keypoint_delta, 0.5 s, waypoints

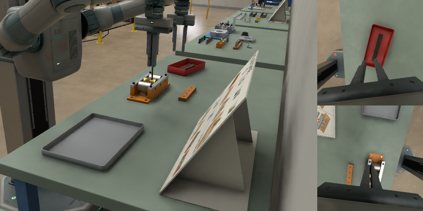R -9 320 1147, 0 100 0, -94 0 35, 4. L 116 351 1541, 0 100 0, 98 0 -20, 32. Base. Camera 467, 2 39 92, 100 -5 0

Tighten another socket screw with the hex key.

R530497564494500520508500479 L500500500 B500500500
